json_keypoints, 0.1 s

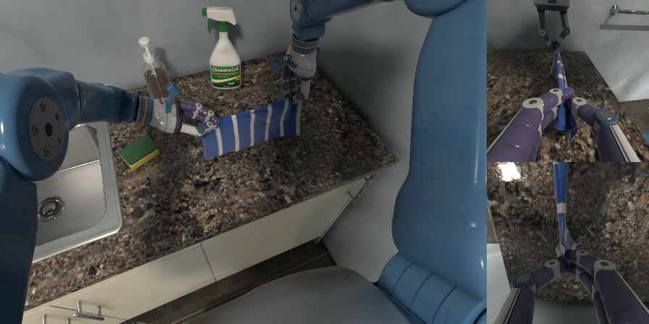R 601 -366 148, 0 0 -100, 100 6 0, 0, tips 0 -9 145, 12 3 146, -12 2 147. L 589 -130 149, -16 -87 -46, -99 17 1, 0, tips 0 3 146, 12 1 145, -12 -6 148. Camera 147 -28 631, 52 -22 -82, -38 -92 1
{"right": {"points": [601.0, -365.4, 267.7, 591.1, -366.4, 147.7, 611.1, -365.3, 147.7], "thumb": [0.0, -8.8, 145.0], "index": [11.5, 2.6, 146.3], "middle": [-11.5, 1.8, 146.9]}, "left": {"points": [607.7, -24.8, 204.6, 579.2, -128.0, 149.5, 598.9, -131.4, 149.4], "thumb": [0.0, 3.3, 145.8], "index": [11.5, 1.3, 144.8], "middle": [-11.5, -6.2, 147.8]}}

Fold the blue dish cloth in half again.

{"right": {"points": [599.1, -366.1, 291.8, 588.8, -367.1, 171.8, 608.7, -366.3, 171.7], "thumb": [0.0, 19.2, 127.7], "index": [11.5, -19.7, 133.1], "middle": [-11.5, -21.8, 132.6]}, "left": {"points": [608.8, -23.9, 227.8, 580.0, -127.6, 173.6, 599.7, -131.1, 173.5], "thumb": [0.0, -26.2, 126.0], "index": [11.5, 19.6, 133.8], "middle": [-11.5, 20.1, 132.6]}}
